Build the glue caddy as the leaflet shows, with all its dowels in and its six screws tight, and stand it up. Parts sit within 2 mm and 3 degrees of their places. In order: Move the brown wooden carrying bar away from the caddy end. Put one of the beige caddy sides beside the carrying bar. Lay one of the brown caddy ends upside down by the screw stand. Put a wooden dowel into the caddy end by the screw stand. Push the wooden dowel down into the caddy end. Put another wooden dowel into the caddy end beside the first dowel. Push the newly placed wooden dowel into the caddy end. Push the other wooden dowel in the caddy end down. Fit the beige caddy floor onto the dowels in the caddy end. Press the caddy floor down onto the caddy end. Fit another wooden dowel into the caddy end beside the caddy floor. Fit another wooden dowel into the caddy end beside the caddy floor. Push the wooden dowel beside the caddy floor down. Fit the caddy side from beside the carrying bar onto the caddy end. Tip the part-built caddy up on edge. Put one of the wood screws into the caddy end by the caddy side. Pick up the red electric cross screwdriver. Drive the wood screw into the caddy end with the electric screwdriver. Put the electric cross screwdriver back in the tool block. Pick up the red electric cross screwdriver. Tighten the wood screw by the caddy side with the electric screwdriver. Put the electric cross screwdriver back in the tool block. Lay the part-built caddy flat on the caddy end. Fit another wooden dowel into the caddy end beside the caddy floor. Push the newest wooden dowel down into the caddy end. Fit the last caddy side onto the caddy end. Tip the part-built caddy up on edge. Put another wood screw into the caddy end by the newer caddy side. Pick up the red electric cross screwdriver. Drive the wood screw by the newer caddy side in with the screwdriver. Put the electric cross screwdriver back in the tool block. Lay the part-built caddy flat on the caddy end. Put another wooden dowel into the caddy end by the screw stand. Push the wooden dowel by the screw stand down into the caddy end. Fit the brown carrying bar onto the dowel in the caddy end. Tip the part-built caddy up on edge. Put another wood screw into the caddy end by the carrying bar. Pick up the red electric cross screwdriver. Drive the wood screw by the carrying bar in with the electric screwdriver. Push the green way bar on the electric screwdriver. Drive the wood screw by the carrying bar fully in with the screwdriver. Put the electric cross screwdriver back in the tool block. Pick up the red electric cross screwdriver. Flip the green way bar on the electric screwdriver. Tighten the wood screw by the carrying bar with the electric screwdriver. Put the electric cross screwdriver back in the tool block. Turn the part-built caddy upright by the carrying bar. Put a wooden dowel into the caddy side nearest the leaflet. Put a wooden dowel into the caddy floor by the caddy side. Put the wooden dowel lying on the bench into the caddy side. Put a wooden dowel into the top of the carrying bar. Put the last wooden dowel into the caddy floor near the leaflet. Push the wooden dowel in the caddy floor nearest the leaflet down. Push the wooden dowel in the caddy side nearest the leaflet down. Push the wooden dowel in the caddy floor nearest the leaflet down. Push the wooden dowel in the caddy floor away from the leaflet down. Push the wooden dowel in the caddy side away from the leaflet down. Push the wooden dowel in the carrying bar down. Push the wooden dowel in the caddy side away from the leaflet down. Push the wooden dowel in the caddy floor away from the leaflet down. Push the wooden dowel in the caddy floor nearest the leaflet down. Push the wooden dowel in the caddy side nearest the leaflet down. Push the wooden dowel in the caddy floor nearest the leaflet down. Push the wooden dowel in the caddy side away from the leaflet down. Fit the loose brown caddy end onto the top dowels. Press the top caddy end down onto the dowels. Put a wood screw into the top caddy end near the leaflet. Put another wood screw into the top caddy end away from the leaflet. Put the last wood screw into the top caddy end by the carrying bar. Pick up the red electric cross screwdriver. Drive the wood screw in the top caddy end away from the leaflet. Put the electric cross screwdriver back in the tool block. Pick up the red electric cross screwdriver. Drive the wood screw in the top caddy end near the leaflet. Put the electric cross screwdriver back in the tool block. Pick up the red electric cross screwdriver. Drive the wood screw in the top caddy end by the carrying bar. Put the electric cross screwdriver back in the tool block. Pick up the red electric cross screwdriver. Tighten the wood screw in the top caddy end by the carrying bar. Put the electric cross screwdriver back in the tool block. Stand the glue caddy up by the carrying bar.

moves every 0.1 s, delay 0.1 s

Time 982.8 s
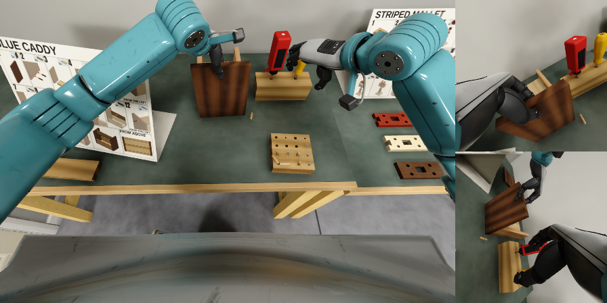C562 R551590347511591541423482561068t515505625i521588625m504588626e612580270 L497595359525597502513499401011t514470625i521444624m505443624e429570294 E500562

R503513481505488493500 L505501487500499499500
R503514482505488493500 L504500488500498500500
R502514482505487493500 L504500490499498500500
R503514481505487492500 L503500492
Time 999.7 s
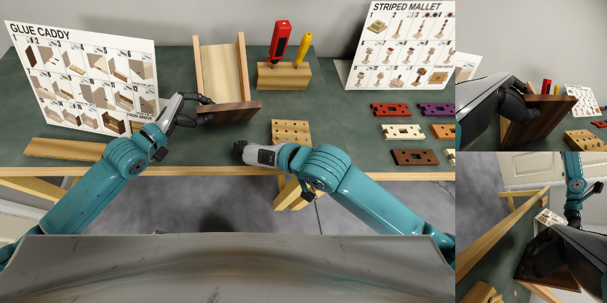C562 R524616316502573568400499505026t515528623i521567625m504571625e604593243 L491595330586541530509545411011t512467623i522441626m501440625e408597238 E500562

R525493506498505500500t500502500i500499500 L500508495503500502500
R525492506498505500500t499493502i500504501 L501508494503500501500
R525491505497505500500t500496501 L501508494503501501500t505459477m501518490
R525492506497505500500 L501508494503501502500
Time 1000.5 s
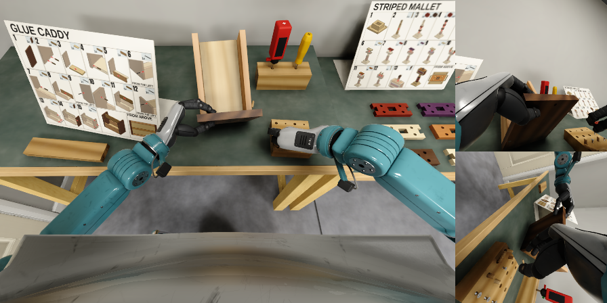C562 R545610321511577563401500516030t515524625i521569626m504570625e616583243 L492598326585539534508554416011t513467623i522441626m506440625e408598234 E500562

R523497514 L502507494504500502500
R519497512 L501507495504501501500
R515499509 L501507495503501501500
R511499506 L501507495504500502500t507458477
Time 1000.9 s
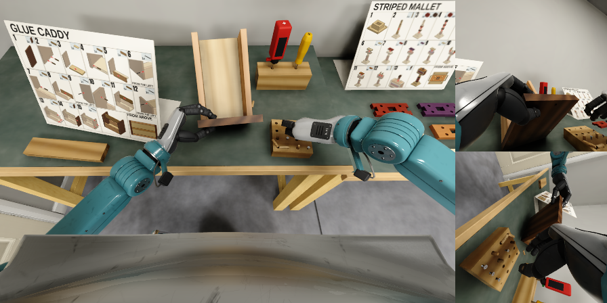C562 R553609326511577563401500516030t515524625i521569626m504570625e622576243 L492599323585538536507559420011t513467623i522441626m507440625e409598231 E500562

R507499504 L501507494504500502500
R503499502
hold
hold
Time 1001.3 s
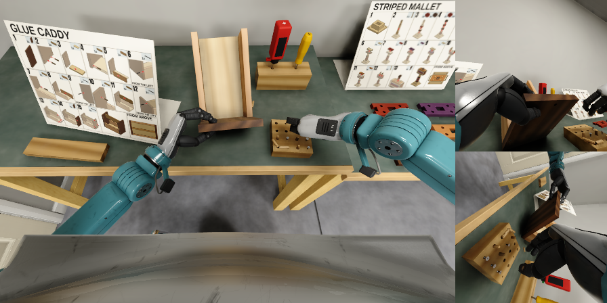C562 R556608327511577563401500516030t515524625i521569626m504570625e624574244 L492601322584538538507563422011t514467624i522441626m507440625e409598229 E500562

Lt508458476m498519490
L500503499
L499506496502502501500
L498509492505503501500
L499511490508502501500
L500513489509500502500
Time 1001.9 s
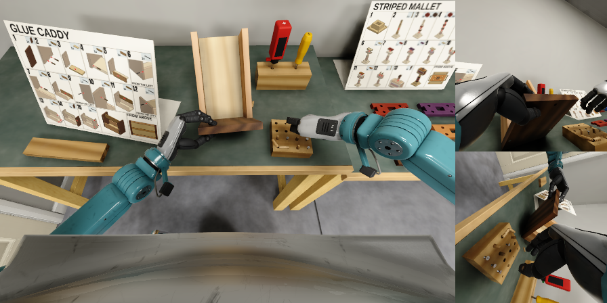C562 R556608327511577563401500516030t515524625i521569626m504570625e624574243 L492602320585537538505566425011t514467624i522441626m506440625e407597229 E500562

L501515487509500502500
L501516486510500502500
L502516487511500502500t509458476i497531483
L502516487511500502500
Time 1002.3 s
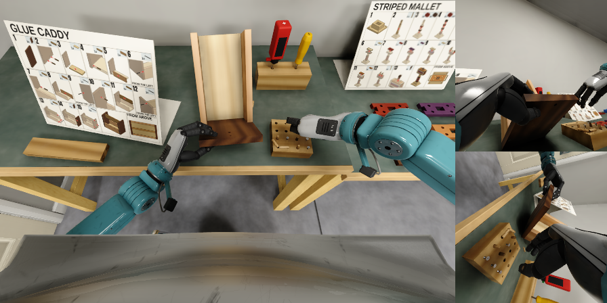C562 R556608327511577563401500516030t515524625i521569626m504570625e624574243 L492607315584532543504576435011t514467624i522441625m506440625e408598226 E500562

L502517488511501502500
L502518489511501502500
L502518490511500502500
L502518490511500502500
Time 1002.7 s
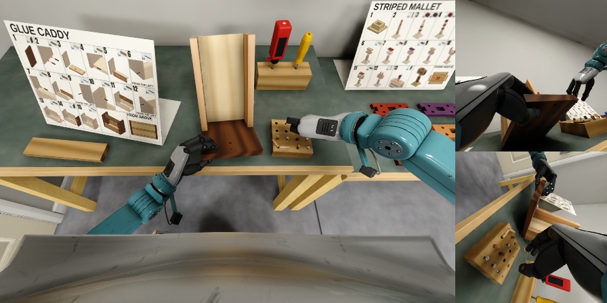C562 R556608327511577563401500516030t515524625i521569626m504570625e624574243 L493615309584525548501587451011t514467624i522441625m506441625e413599225 E500562

L502518490511500502500t511457476
L502517490511500502500
L502517491511500502500
R500500500 L501517492511501501500
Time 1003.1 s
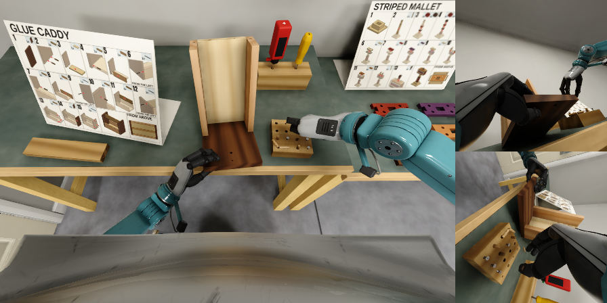C562 R556608327511577563401500516030t515524625i521569626m504570625e624574243 L494621306583520552500594465011t514468624i521442625m506441625e416601225 E500562

L500516493510501501500
L499514494509500502500
L499512495508500502500t511457475
L500511496506500501500
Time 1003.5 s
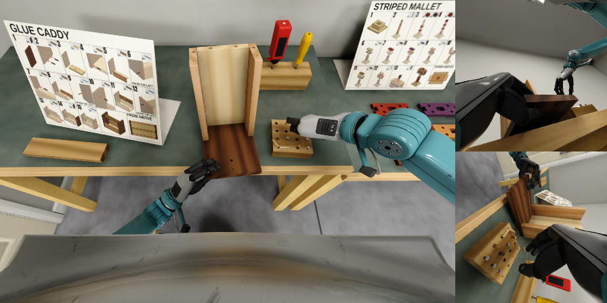C562 R556608327511577563401500516030t515524625i521569626m504570625e624574243 L494628303583512555497598482011t514468624i521442625m506441625e423603230 E500562

L500507498
L500502499501500500500
Lt512456475
hold
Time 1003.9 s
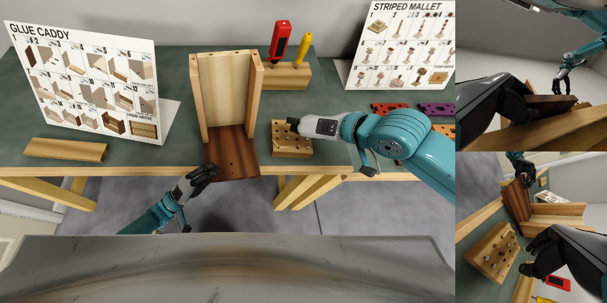C562 R556608327511577563401500516030t515524625i521569626m504570625e624574243 L494631302583510555497599487011t514468624i521442625m506441625e425604232 E500562

L499501500
L499505499502500501500
L498509498506500501500
L499510499507501501500
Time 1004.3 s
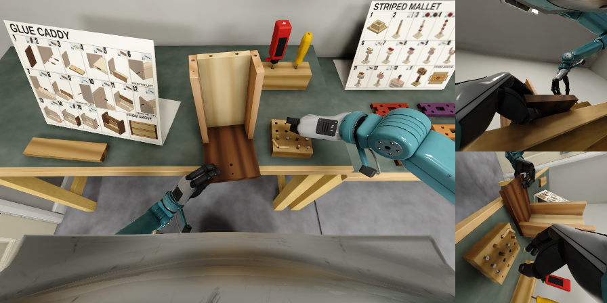C562 R556608327511577563401500516030t515524625i521569626m504570625e624574243 L494632302583509555496599490011t515468624i521442625m506441625e425604233 E500562

L500509500505501501500
L500505501503500500500
L500503501
hold
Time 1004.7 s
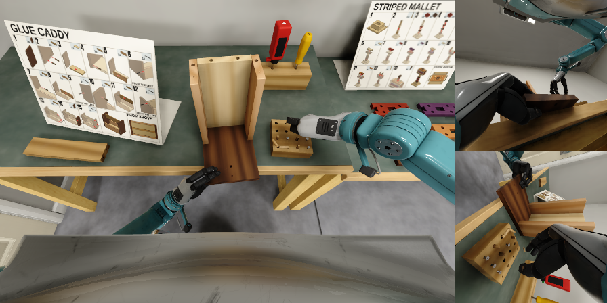C562 R557609328511577563401500516030t515524625i521569626m504570625e625575244 L495635302583504555496600498011t516468624i521442625m506441625e431606239 E500562

hold
Lt506476490i499516493m499510495
Lt499500500i500501500m500501500
Lt500501500i500499500m500499500
Lt500502500i499499500m501499500
Lt501502499i499499499m500499499
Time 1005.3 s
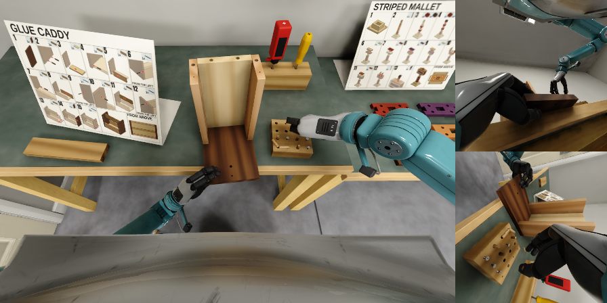C562 R556608327511577563401500516030t515524625i521569626m504570625e624574244 L493635302583504555496600498016t515470624i522439626m506439626e429604238 E500562

Lt500503499i500499499m500499499
Lt500507500i500493499m499492499
Li500491500m499490500
Lt500504501m498492500
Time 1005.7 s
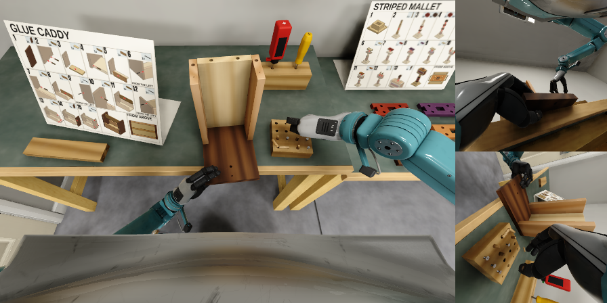C562 R556608327511577563401500516030t515524625i521569626m504570625e624574244 L494635302583505555496600497025t515474623i522434625m506434625e429605238 E500562

Li500497500m499498500
L500500499t500501500m499500500
L500500496
L500500493
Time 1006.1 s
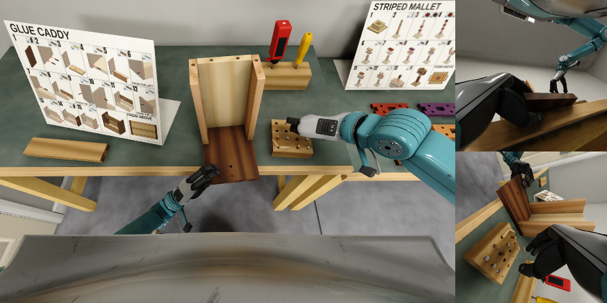C562 R556608327511577563401500516030t515524625i521569626m504570625e624574243 L494635302583505555496600497033t515477624i522429625m505429625e429604238 E500562

L500500492
L501500495
hold
L501500499
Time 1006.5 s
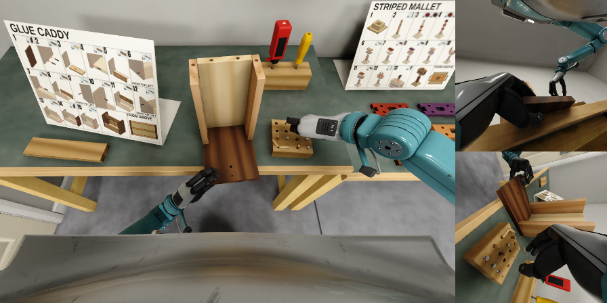C562 R556608327511577563401500516030t515524625i521569626m504570625e624574244 L494635299583505555496600497033t515477624i522429625m504429625e429605236 E500562

hold
hold
L499499500t500496500i500504500m500505500
L499497500
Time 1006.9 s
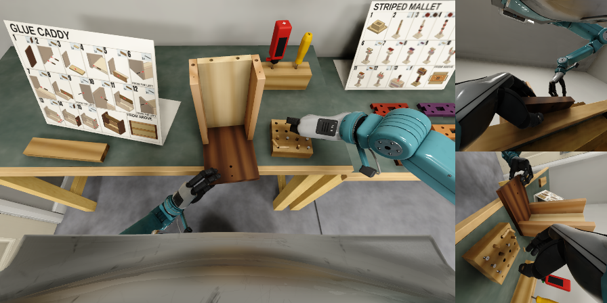C562 R556608327511577563401500516030t515524625i521569626m504570625e624574243 L494635299583505555496600497033t515477624i522429625m504429625e429605236 E500562

Li500504500m500505500
Lt500497500i500504500m500505500
Li500504500m500505500
Lt500497500i500504500m500505500
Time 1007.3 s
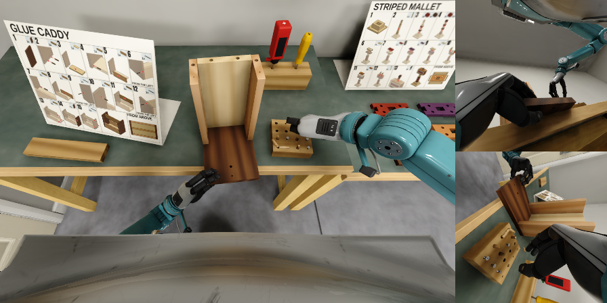C562 R556608327511577563401500516030t515524625i521569626m504570625e624574243 L494634299583505555496600497023t515473624i522435625m504436625e428604235 E500562

Lt500497500i500504500m500505500
Lt500497500i500504500m500505500
Lt500497500i500504500m500500499
Lt500502500i500505500m500499499
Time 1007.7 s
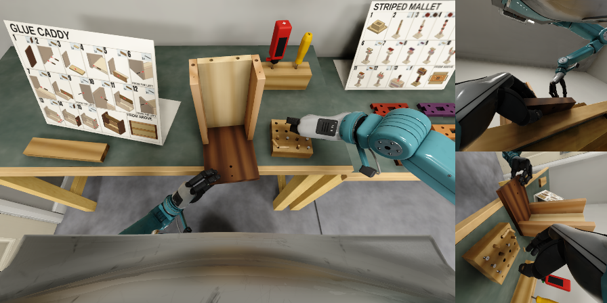C562 R556608327511577563401500516030t515524625i521569626m504570625e624574243 L494634299583505555496600497016t515471624i522439625m504440626e428604235 E500562

Lt500495499i499503499m500503499
Lt501482495i499511496m500508498
Lt503471489i499518492m500512496
L500500502t503470487i499519491m501512495
L500500503t503470487i498520491m501513494
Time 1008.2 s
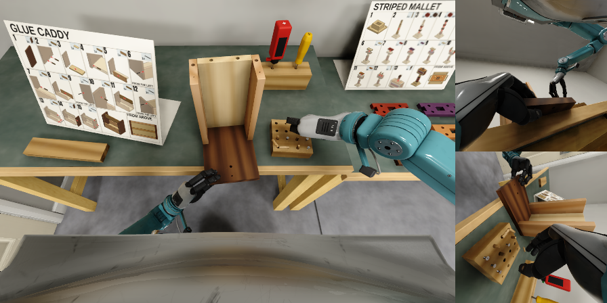C562 R556608327511577563401500516030t515524625i521569626m504570625e624574244 L494634299583505555496600497012t515468624i522441625m504441625e428604235 E500562

L500500505500499500500
L500500507500498500500
L500500508
L500499508499498500500
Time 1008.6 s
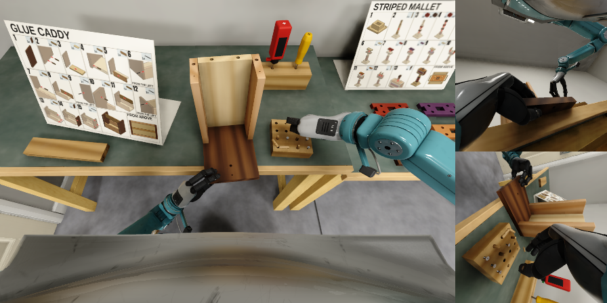C562 R556608327511577563401500516030t515524625i521569626m504570625e624574244 L493634300583505556496600498012t516468624i521442625m504441625e429605236 E500562

L500499507
L499500506500499500500
hold
hold
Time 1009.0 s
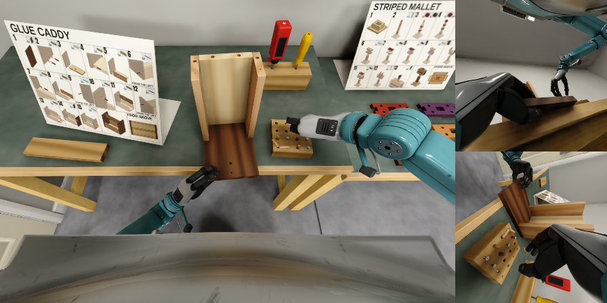C562 R556608327511577563401500516030t515524625i521569626m504570625e624574244 L493634302582505557496600497012t516468624i521442625m504441625e429605237 E500562

hold
Rt500499500i500503500
Rt499491501i499511501m500492496
Rt500479501i497524501m501481479
Rt500470500i495529499m502475461
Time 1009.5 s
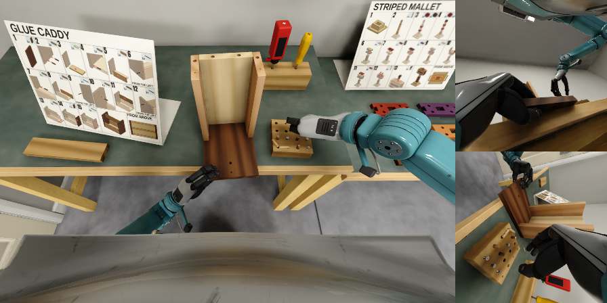C562 R556608327511577563401500516036t515519625i520577627m504565622e624574244 L493634302582505557496600497012t516468624i521442625m504441625e429605237 E500562

Rt501473497i496524496m501484459
Rm501494476
Rm501498491
Rm500500495
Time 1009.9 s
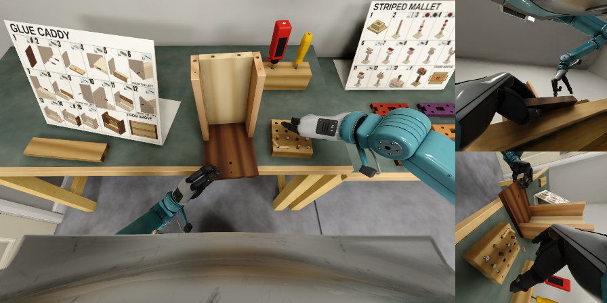C562 R556608327511577563401500516068t515490623i516602625m506544579e624574244 L493634302582505557496600497012t516468624i521442625m504441625e429605237 E500562

hold
hold
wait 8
Rt500510502i500497501 L500501501t501480493i499512495m500509496
R500501501t500512502i500493501 L500503501t500495499i500503499m500502499
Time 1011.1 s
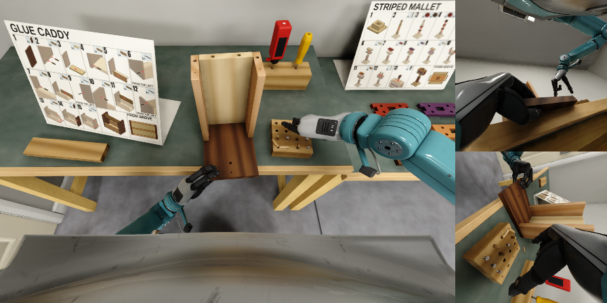C562 R556608327511577563401500516069t515488623i516602625m506544575e624574244 L493634302582505557496600497012t516468624i521442625m504441625e429605237 E500562

R501502501t499516501i499490500 L500503501t500501500i500499500m500499500
R501503501t499513500i499491499 L499502500t500502500i500499500m500499500
R501504500t500511500i500492499 L494502497t500503500m500499500
R500504500t500512500i500490500 L487501493t500503500i500499499m500499499
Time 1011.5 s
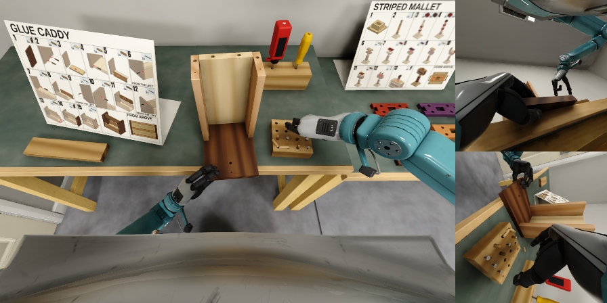C562 R556609327511577563401500516045t515506624i515589625m506544575e624574243 L493635302582505557496600497017t515470624i521438626m504438626e429605237 E500562

R500504500t500513500i500488500 L480500487t500506500i500495499m500494499
R500504500t500511500i500488500 L477498482t500511500i500488499m500487498
R499505500t500509500i500488500 L478495482499499500500t500510500i500486500m500486499
R499505500t500508500i500488500 L481492485496499499500i500491500m500492500
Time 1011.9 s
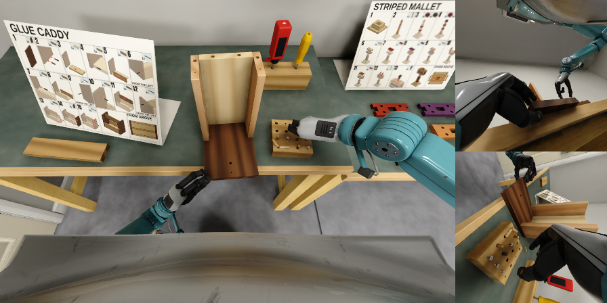C562 R556611327511577563401500516024t515520625i515576625m506544575e624574243 L484634296581506558495600497034t515478624i521429625m504428625e421603230 E500562

R500505500t500509500i500489500 L486487489492497498500i500497501
R501505500t501504499i501494499m500500499 L491483493489496497500
R501507500t502520494i503480493m500500497 L495480494488495497500
R501509500t500503500i500498500m501500500 L496479495488495497500
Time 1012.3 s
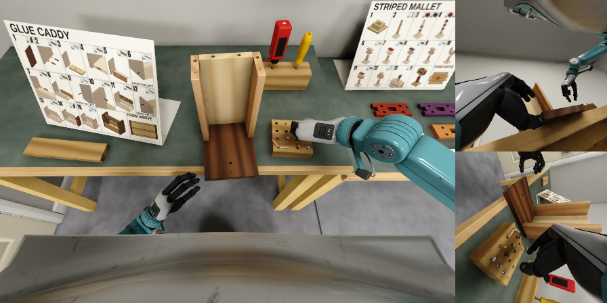C562 R557613327511577563401500516011t515528624i516564625m506544574e624575243 L479630292580510560498599486044t515482624i521423626m504423625e414600221 E500562

R501509500t501510497i501490497m500500499 L495479496487495497500
R501509500t499492502i498508503m500500502 L495479498487495497500
R501508500t500499501i500501501m500500501 L496482501487495497500
R501508501t500505499i500496499m500500498 L497487506487495497500
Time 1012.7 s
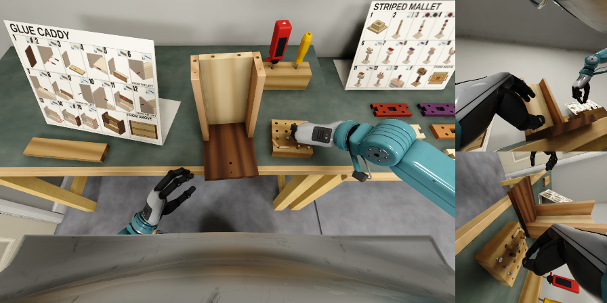C562 R557617327511577563401500516000t516535623i516557624m506544574e623576242 L477620291575521563504593464044t515482624i521424626m504423625e407592207 E500562

R500509501t499497501i499504501m500500501 L497494515488495497500
R500509500m500500501 L497499523488495497500
R501507500i499507502 L497502529487495497500
R501505500e498503497 L498504531487495497500
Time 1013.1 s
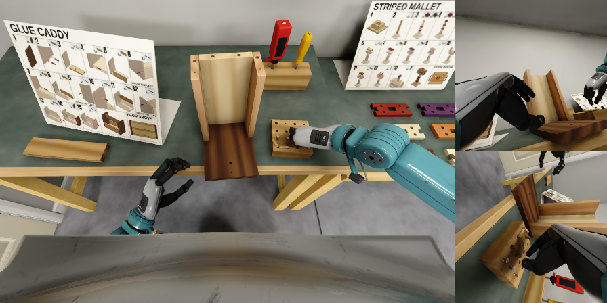C562 R557621328511577563401500516004t515533624i515561625m506544574e622577241 L476618298572529563511585448044t515482624i521424626m504423625e408593206 E500562

R500504500 L498505531487495498500
R500503500t501500500 L498504529487495498500
L498504524489496498500
L499503519492496498500
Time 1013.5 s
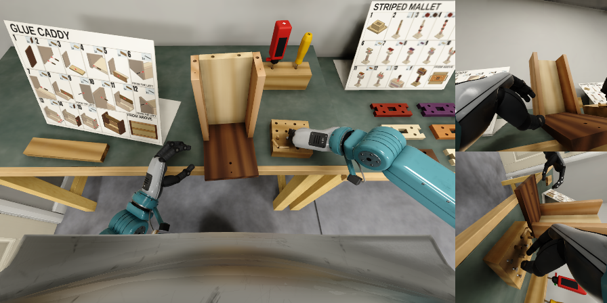C562 R558623328511577563401500516006t515531624i515562626m506544574e623579241 L476622311569539561518573434044t515482624i521424626m504423625e414597210 E500562

L499502513494497499500
L499501509496498500500
hold
hold
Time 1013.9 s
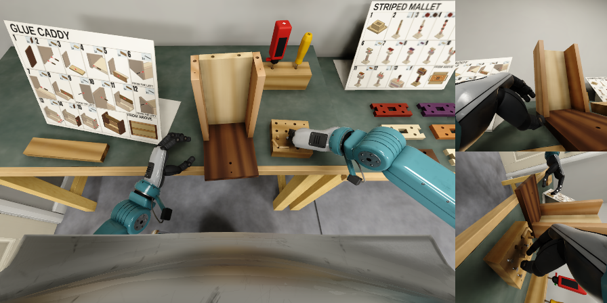C562 R558623328511577563401500516006t515531624i515562626m506544574e623579241 L475623317567543560522567429044t515482624i521424626m504423625e416599211 E500562

L500500500500500500500
hold
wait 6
R499502501
R499503501
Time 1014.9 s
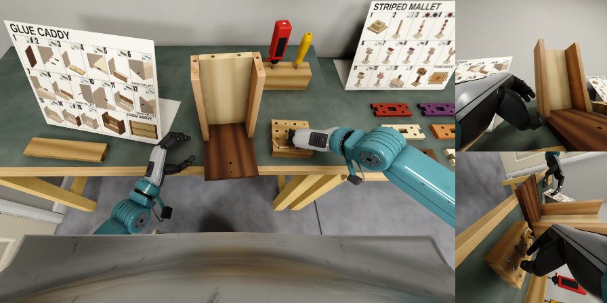C562 R558624328511577563401500516006t515531624i515562626m506544574e622579241 L475623317567543560522567429044t515482624i521424626m504423625e416599211 E500562

R500503500
R500503499
R500504499
R500504499
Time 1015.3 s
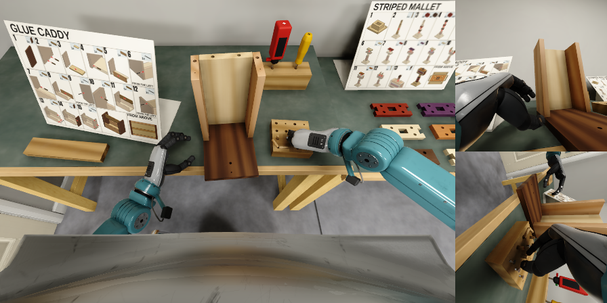C562 R558625328511577563401500516006t515531624i515562626m506544574e622579241 L475623317567543560522567429044t515482624i521424626m504423625e416599211 E500562

R500503499
R500502500
hold
R500501500
hold
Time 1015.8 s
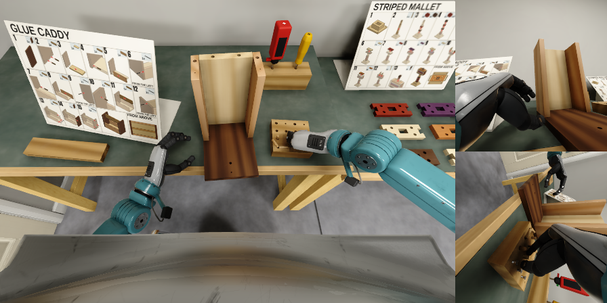C562 R558626328510576564401500516006t515531624i515562626m506544574e622580241 L475623317567543560522567429044t515482624i521424626m504423625e416599211 E500562

hold
Rt500504500i501495500
hold
Rt500504500i501494500
Rt500504500i501493499
Ri501493499
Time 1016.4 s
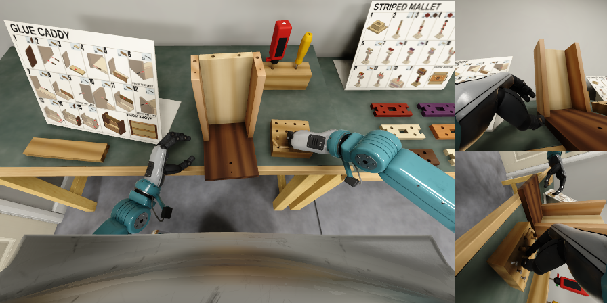C562 R558626328510576564401500516001t515535624i516559626m506544574e622580241 L475623317567543560522567429044t515482624i521424626m504423625e416599211 E500562

Rt500504500i501493499
Rt500502499i501495498m500500499
Rt500506498i501492497m500500497
Ri501493497
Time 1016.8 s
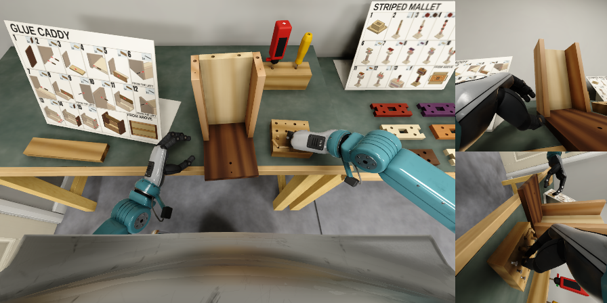C562 R558626328510576564401500516000t515536624i516556626m506544573e622580241 L475623317567543560522567429044t515482624i521424626m504423625e416599211 E500562

Rt500507498i501492498m500500497
Rt501507498m500500497
R501500500m500500497
R500499500m500500497
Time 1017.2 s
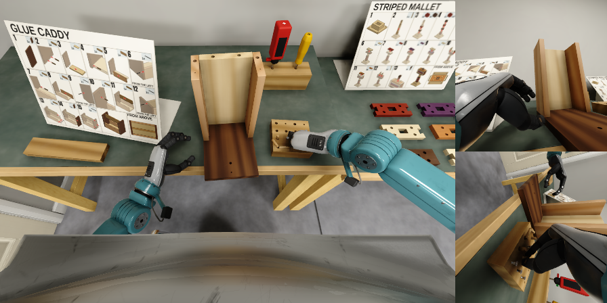C562 R558626328510576564401500516000t515537624i516555626m506544570e622580241 L475623317567543560522567429044t515482624i521424626m504423625e416599211 E500562

R500496500
R500494500t500504499i501494498m500500497
R500492499i501495498m500500499
R500491499
